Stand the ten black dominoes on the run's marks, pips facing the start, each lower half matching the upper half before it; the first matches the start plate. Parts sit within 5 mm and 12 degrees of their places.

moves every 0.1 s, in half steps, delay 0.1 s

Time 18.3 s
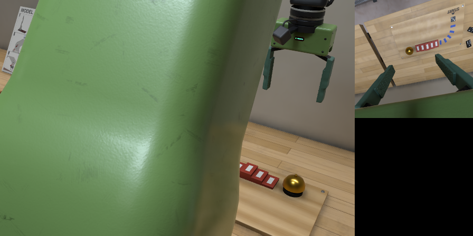C528 R569574425500600500416500554104e530435347

hold
B500502504
B500509515
B500517530
B501526545
B502532557
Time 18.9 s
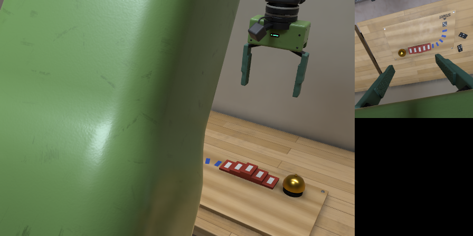C528 R553574433500600500412500548104e522435351

B503537565
B505540571
B507541573
B509539571
B511535565
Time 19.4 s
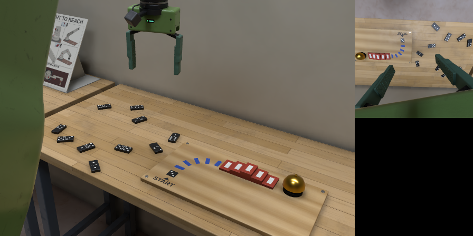C528 R479574460500600500402500522104e469435373

B511530557
B510524546
B508517533
B504509518
hold
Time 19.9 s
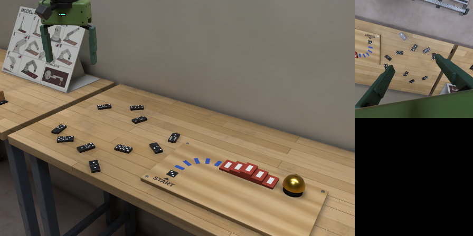C528 R437574469501600500400501507104e441435381

hold
hold
hold
hold
hold
R501504504500502500460
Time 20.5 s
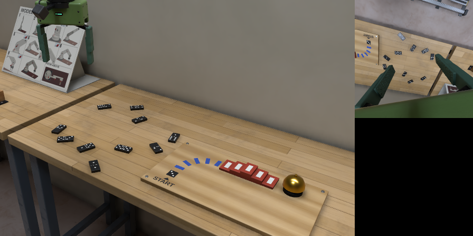C528 R438574468500600500400500507104e441435381

R505510512499506497460
R514526534500516494460
R524542556499524489460
R535560576500534487460
R539572588501542484472
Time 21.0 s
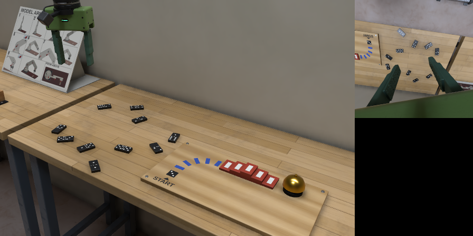C528 R443583480507600498403507525056e441444393

R542576593504544482500
R543576595508544482500
R544576594510544480500
R544576594513544479500
R541578595517544480500
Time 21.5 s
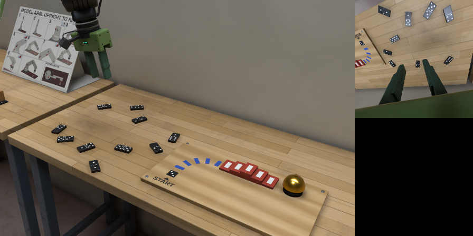C528 R453601502521598498421518559042e442463412

R543576595519544481500
R543576595522542482500
R541576595524540483500
R540574592528540484500
R539572588528538484500
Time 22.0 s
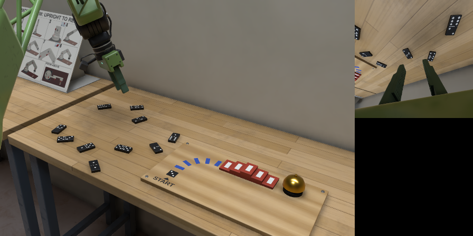C528 R466623530538592504458514590042e443496434

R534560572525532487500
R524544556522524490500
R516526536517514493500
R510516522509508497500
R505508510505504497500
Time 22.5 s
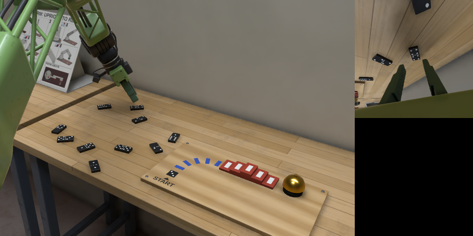C528 R472635543547588510477501597042e443513442

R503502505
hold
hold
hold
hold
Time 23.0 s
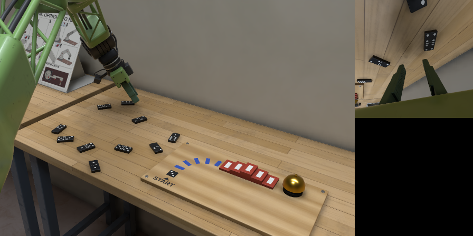C528 R472635543547587511478500598042e443513442

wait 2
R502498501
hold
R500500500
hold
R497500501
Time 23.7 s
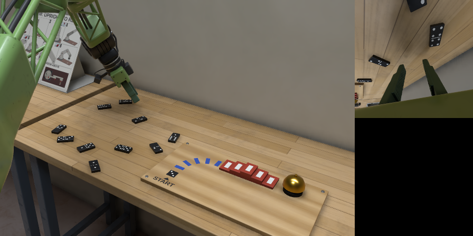C528 R472635543547587511478500598042e443513442

R496500505500502500500
R486498519500504500500
R468498536500506500500
R456500545500508500500
R458504546500508500500
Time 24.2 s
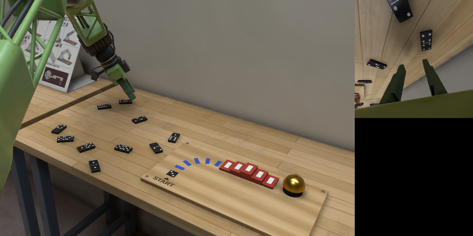C528 R468634549548587509481500598042e441518444

R470502537
R480502525500502500500
R486502512
R494502506
R497500501
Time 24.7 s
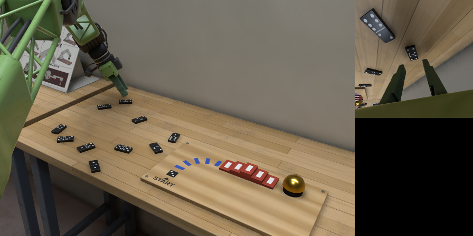C528 R461635556548588507485500599042e436530447

hold
hold
hold
R500514500502502501491
R500528500
R500536500
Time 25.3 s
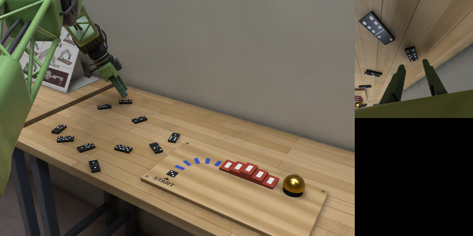C528 R461638556548588507486500599034e436531448

R500532500
R500524500
R500518500
R500510500
R500506500
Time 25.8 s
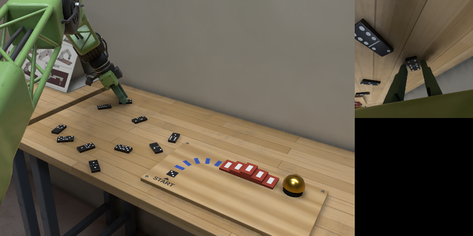C528 R461644556548588507486500599033e436535449

R500502500500500500481
hold
hold
hold
R500498500
